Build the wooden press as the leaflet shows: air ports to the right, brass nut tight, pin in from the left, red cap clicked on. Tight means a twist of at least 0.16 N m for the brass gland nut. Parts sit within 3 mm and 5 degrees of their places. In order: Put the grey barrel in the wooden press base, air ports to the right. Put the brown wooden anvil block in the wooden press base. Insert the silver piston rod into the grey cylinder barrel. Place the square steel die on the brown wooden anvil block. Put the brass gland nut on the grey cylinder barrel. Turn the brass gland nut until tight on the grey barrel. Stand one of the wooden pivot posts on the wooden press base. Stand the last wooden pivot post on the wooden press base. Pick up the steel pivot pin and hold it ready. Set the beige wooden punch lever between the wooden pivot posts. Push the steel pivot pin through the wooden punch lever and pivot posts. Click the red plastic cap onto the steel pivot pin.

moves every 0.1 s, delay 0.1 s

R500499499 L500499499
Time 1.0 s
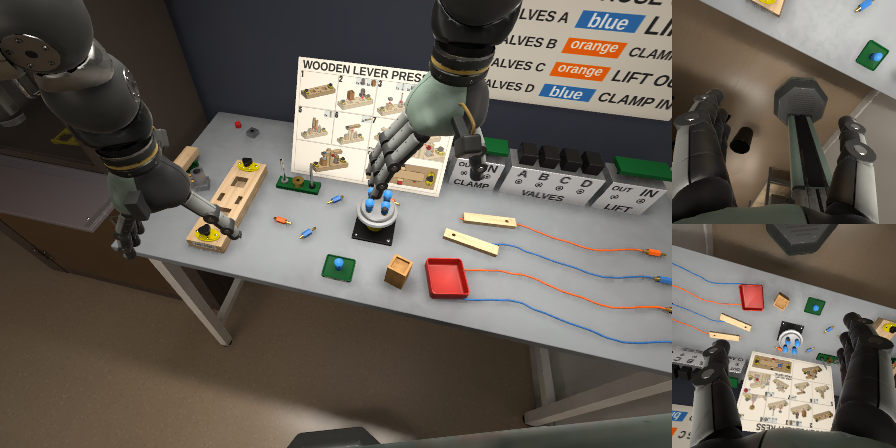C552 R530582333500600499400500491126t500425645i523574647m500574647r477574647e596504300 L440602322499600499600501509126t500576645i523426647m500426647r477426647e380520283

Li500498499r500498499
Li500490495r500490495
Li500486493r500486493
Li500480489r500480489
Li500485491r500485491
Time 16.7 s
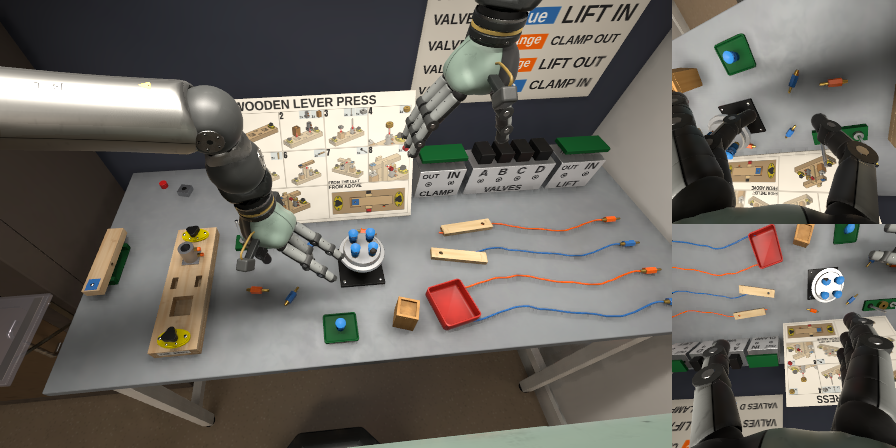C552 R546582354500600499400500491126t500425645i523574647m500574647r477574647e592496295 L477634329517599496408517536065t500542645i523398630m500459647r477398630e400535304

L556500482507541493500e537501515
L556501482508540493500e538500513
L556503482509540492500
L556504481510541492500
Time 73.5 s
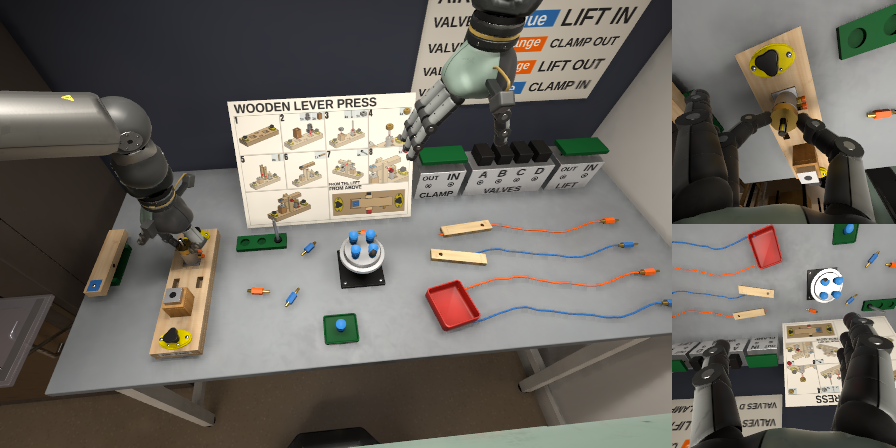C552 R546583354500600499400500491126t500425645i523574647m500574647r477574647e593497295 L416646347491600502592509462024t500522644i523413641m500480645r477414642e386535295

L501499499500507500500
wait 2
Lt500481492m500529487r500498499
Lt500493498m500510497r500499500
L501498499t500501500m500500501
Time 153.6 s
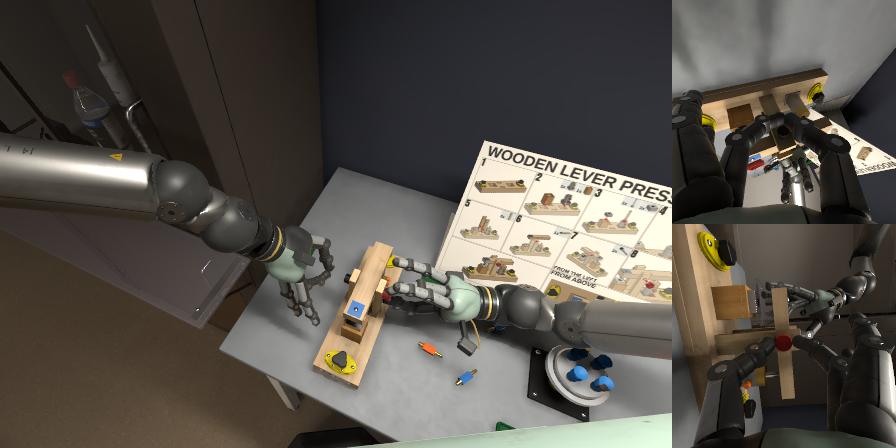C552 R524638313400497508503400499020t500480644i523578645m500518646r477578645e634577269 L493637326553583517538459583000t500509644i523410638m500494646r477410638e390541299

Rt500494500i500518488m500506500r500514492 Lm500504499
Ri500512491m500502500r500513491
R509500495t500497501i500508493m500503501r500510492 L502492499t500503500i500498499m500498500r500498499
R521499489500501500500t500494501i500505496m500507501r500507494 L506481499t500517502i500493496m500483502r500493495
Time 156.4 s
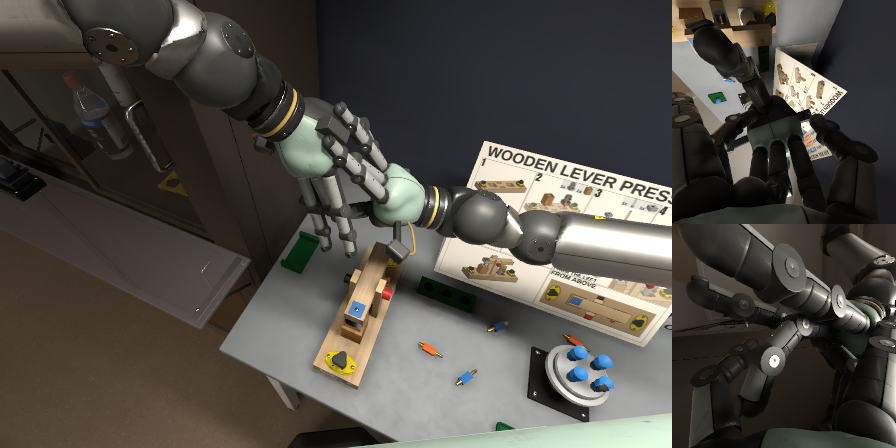C552 R491579326402481510517402489061t500461645i523601630m500539647r477607625e628572283 L508582330563577513533459585061t500540645i523400632m500461647r477400631e392516293

R505503498m500498500r500493507 L500497495i500496495
R511504498r500490509 L499494494i500495495
R519504498i500502497m500497500r500492508 L497491493
R527505497i500503497m500499500r500492507 L495487492i500497497
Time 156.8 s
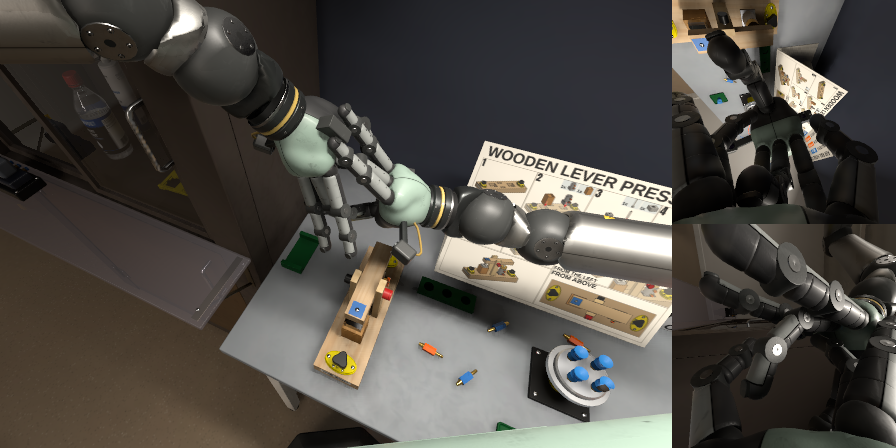C552 R494580326402483510516402489060t500461645i523601631m500538647r477606626e630571281 L508581329562578513533459585061t500540645i523400631m500461647r477400631e393515292

R533506496r500492506 L492485491i500498498
R538505495r500501499 L491483490
R542505495r500504496 L490481490
R542505495i500503497r500506496 L490481489
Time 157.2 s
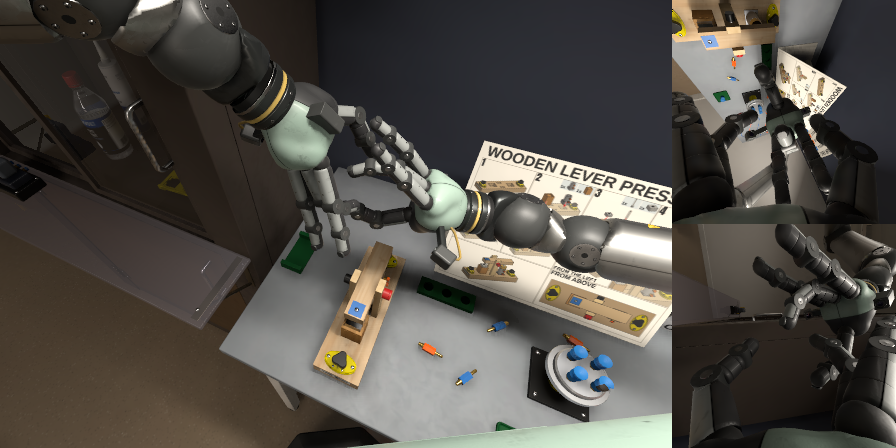C552 R507582325402485510514402490059t500461645i523601631m500537647r477597634e636566270 L505575326561578514533458585061t500540645i523400631m500461647r477400631e390512288

R539505495 L491482490
R534504496 L492484491
R525503496 L493489494e496494491
R512501497 L496494496e498495495
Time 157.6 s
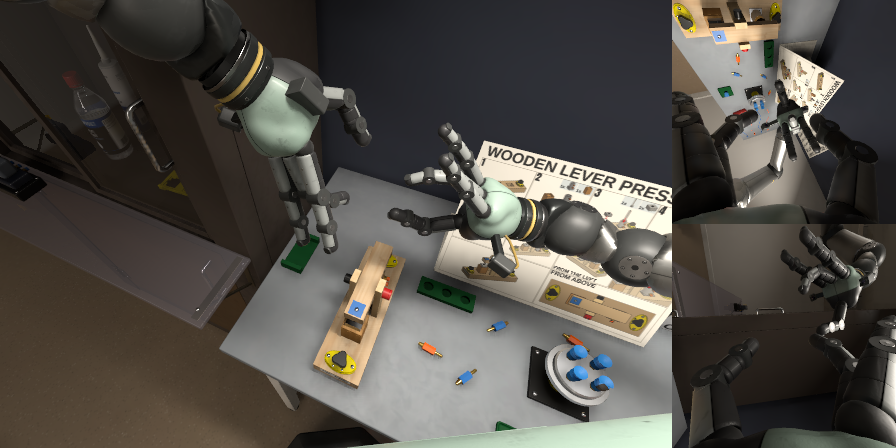C552 R525584323402485510514401490059t500461645i523601631m500537647r477602629e641560258 L502567322561578514533458585061t500540645i523400632m500462647r477400631e387509284

R502500499 L498498498
hold
hold
hold
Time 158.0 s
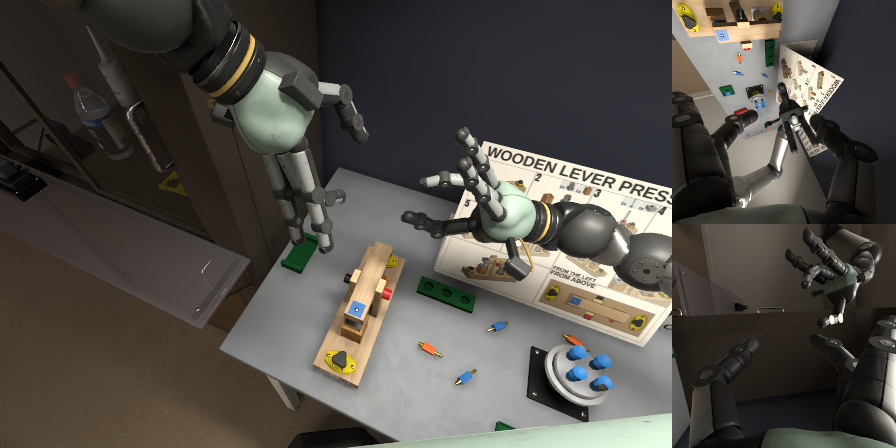C552 R528585323402485510514402490059t500461645i523601631m500537647r477603629e641559256 L501566322561578514534459585061t500540645i523400632m500462647r477400631e386508282

hold
hold
hold
hold
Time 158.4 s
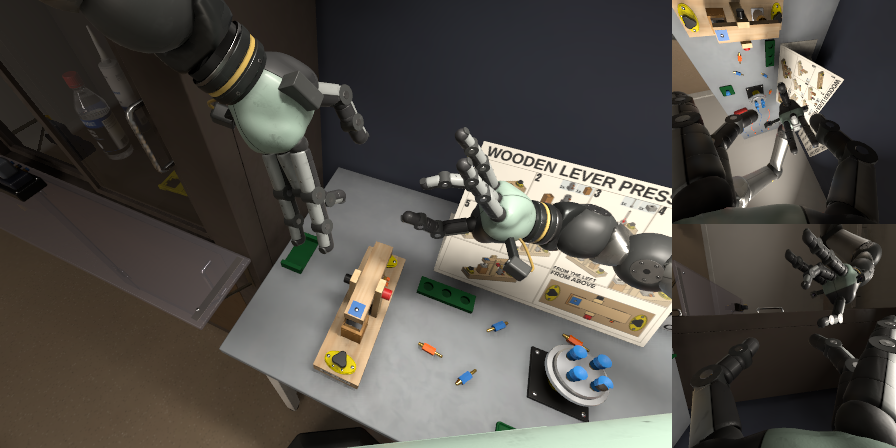C552 R528585323402485510514402490059t500461645i523601631m500537647r477603629e641559256 L501566322561578514534459585061t500540645i523400632m500462647r477400631e386508282

hold
hold
hold
hold
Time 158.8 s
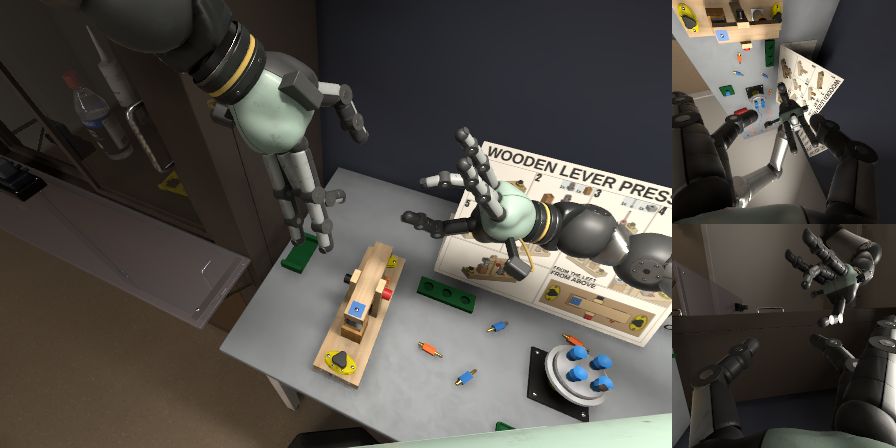C552 R528585323402485510514402490059t500461645i523601631m500537647r477603629e641559256 L501566322561578514534459585061t500540645i523400632m500462647r477400631e386508282

hold
hold
hold
hold
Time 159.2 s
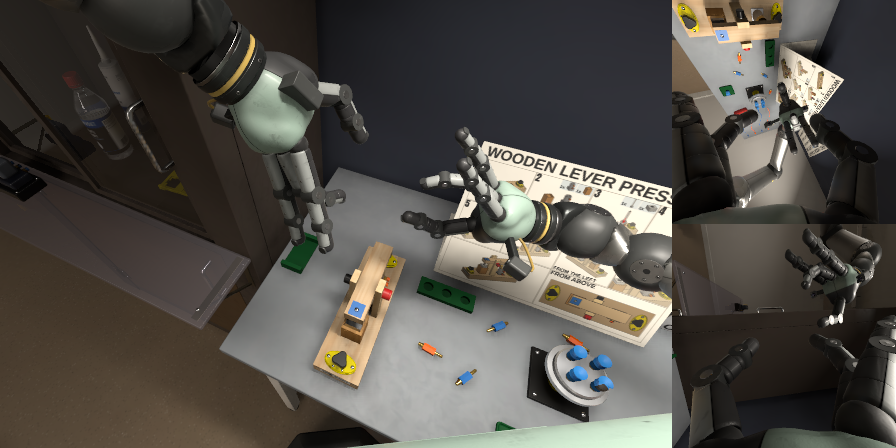C552 R528585323402485510514402490059t500461645i523601631m500537647r477603629e641559256 L501566322561578514534459585061t500540645i523400632m500462647r477400631e386508282

done
